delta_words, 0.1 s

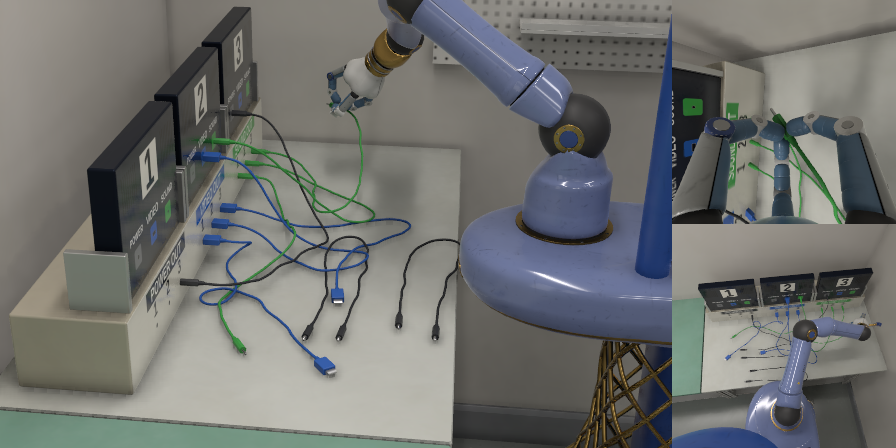R 6 707 2102, -53 73 43, 57 68 -45, 6, tips 0 -9 128, 11 5 132, -12 4 132. Base. Camera 1645, 0 42 91, 100 -1 0

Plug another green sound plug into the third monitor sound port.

R left 41 up 9 away 5 tipaway 1 ccw 10 tipleft 2 close 6t500499503i480493481m521496482 B500500500
